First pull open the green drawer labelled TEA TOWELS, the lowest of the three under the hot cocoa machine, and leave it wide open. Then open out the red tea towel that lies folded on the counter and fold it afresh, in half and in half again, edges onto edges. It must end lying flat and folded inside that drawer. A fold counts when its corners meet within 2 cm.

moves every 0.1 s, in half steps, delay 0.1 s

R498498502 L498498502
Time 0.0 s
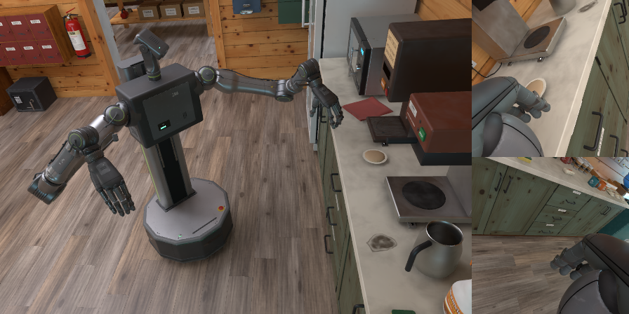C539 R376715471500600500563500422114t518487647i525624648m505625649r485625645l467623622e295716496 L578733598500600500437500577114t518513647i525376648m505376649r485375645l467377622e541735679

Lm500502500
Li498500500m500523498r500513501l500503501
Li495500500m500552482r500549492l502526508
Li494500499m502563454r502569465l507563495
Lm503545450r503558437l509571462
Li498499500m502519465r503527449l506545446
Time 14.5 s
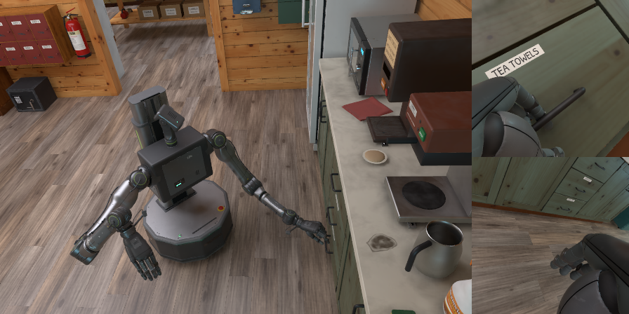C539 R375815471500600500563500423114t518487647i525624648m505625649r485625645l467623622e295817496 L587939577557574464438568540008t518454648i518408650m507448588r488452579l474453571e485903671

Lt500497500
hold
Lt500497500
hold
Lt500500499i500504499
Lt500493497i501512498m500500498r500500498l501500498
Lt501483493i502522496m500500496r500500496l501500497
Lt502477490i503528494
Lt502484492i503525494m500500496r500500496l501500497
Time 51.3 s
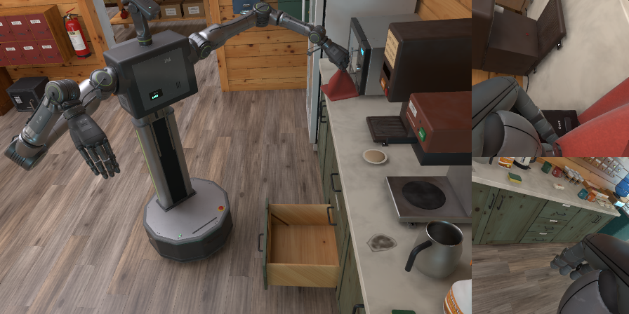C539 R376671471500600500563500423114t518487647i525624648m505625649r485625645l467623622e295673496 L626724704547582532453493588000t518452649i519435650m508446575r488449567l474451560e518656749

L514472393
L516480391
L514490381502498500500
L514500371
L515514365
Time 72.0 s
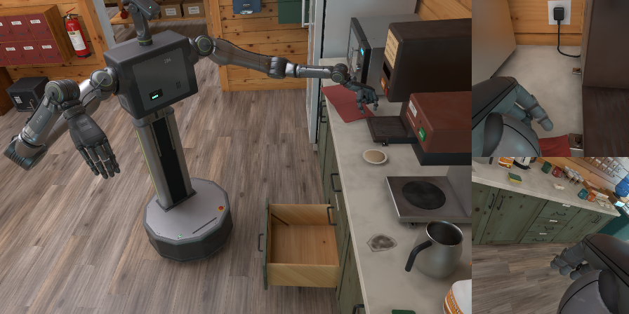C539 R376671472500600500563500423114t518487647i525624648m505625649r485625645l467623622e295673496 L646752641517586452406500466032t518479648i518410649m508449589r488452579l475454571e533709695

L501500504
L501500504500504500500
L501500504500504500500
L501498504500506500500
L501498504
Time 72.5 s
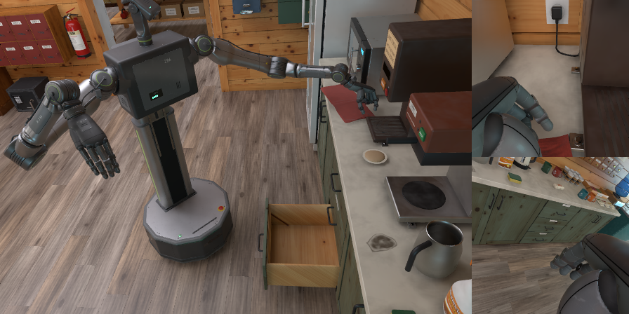C539 R376671472500600500563500423114t518487647i525624648m505625649r485625645l467623622e295673496 L647753642515586452405499469032t518479648i518410649m508449589r488452579l475454571e534708695

L501498504500506498500
L501500504
L501500504500504500500
L501500504500504500500
L503498504498506500500
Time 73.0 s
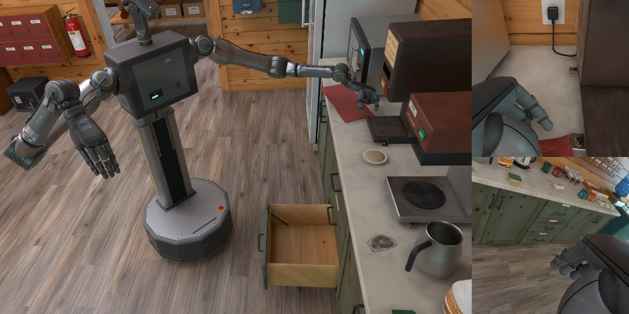C539 R376671472500600500563500423114t518487647i525624648m505625649r485625645l467623622e295673496 L647754642514586451404500472032t518479648i518410649m508449589r488452579l475454571e534707694

L501500504
L501500504500504500500
L501500504500504500500
L501500504500506500500
L501500504
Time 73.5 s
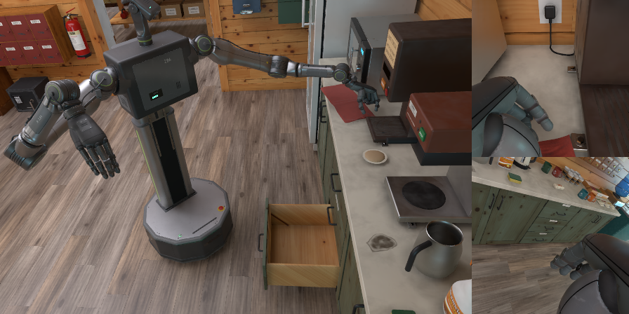C539 R376671472500600500563500423114t518487647i525624648m505625649r485625645l467623622e295673496 L648754643512586450403499475032t518479648i518410649m508449589r488452579l475454571e535706694

L501498504500504500500
L501498504500504500500
L501498504500504500500
L501500504500506500500
L501502504
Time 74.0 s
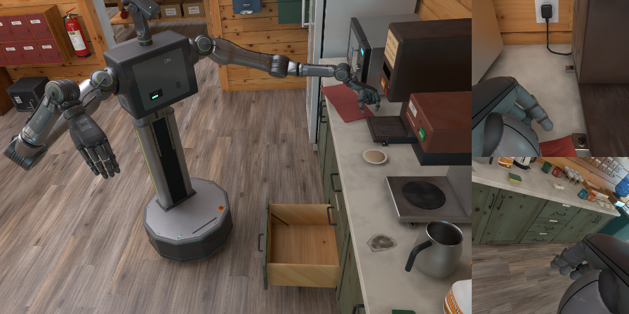C539 R376671472500600500563500423114t518487647i525624648m505625649r485625645l467623622e295673496 L649754643510586450402499478032t518479648i518410649m508449589r488452579l475454571e536705692

L501506504500504500500
L500508502500504498500
L498512500
L498514500
L496516501
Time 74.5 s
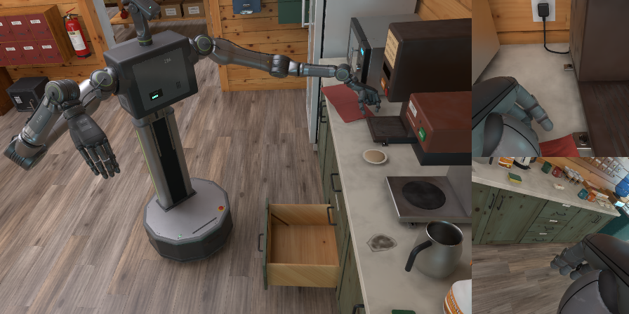C539 R376671472500600500563500423114t518487647i525624648m505625649r485625645l467623622e295673496 L649756644509586449402499481032t518479648i518410649m508449589r488452579l475454571e536705691

L496514501
hold
hold
hold
hold
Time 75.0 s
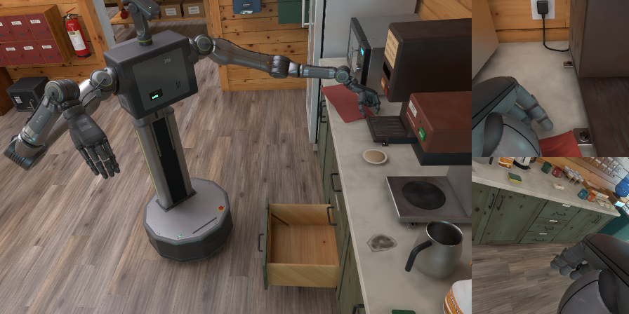C539 R376671472500600500563500423114t518487647i525624648m505625649r485625645l467623622e295673496 L649758644509586449402500481032t518479648i518410649m508449589r488452579l475454571e536705690

L494502501t500497500i500502500
L492502500t500493500i500506500
L490502500t500490500i500509500
L490502500t499488500i500511500
L488502500t499498500i500502500m499500499
L488502500t499492498i500508498m500500497r500500498l500499498
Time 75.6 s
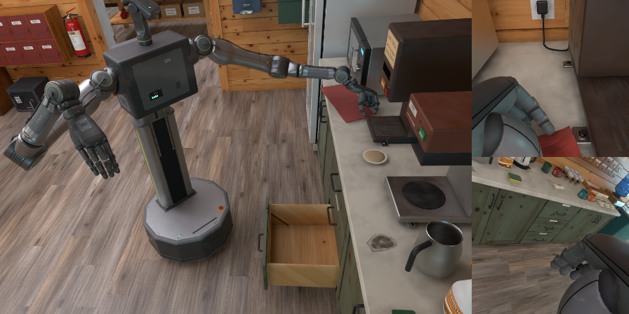C539 R376671472500600500563500423114t518487647i525624648m505625649r485625645l467623622e295673496 L648758643509586449402500481018t519470648i518419649m508449589r488452579l475454571e535706691

L488502500t499487497i501513497m500500496r500500496l501500497
L488500500t500487497m500500496l501500497
L488498500i501508498m500500496r500500497l501499497
L490498500t500494499i501505499m500500496r500500497l501499497
L490496500t499501501i500500501m500500496r500500497l500500497
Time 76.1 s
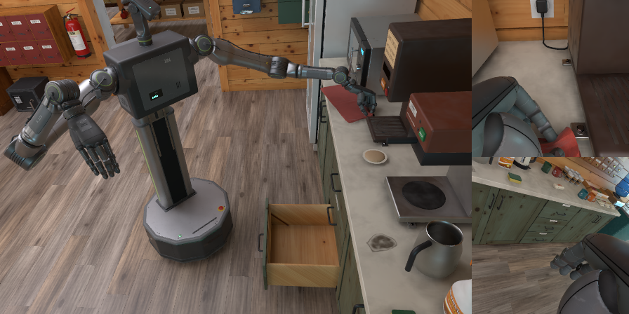C539 R376671472500600500563500423114t518487647i525624648m505625649r485625645l467623622e295673496 L647759643509586449402500481000t519456645i520432646m508449583r488452574l475453567e534708694

Lt499505502i499495502m500500496r500500497l500500497
Lt499505502i499495502m500499497r500499497
Lt499503501i499498501m500499499l500499499
L498498500m500499501r499499500l500499500
Lm500500502r499500501l500500501
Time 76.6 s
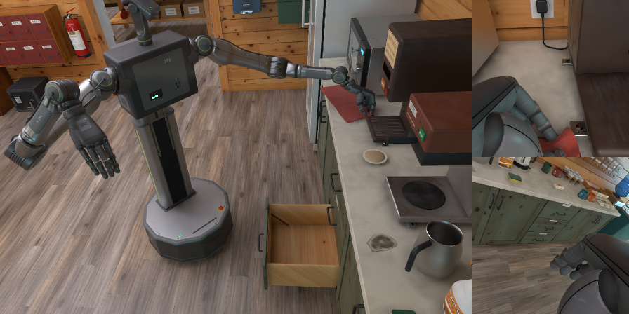C539 R376671472500600500563500423114t518487647i525624648m505625649r485625645l467623622e295673496 L646759643509586449402500481002t519459647i519429648m508448579r488451571l474452564e534708695

Lm500500503r500500502l500500502
Lt499500500m500500503r500500503l501501502
L494498501501500496500t500496499i501505499m500500501r500500501l501500501
L492496500502500489500t500494498i501507498m500500497r500499497l500499498
L490494500t500493498i501507498l500499497
L490494500t499496499i500503499m500500496r500499497
L492494500t500502501i500498501m500499497r500499497l500499498
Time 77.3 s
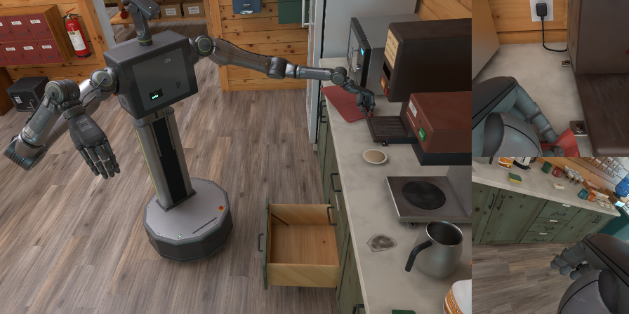C539 R376671472500600500563500423114t518487647i525624648m505625649r485625645l467623622e295673496 L645759643513586450402504481000t519454645i520435647m508448578r488450570l474452563e532710697

Lt500501501m500499499r500499499
Li500499501
Ll501500501
Lt500499500i500501500l501501501
Lm500501501r500501501
Lt500500501m499501502r500501502l501501501
L496494501m499501503l500501502
L496492501r500500502
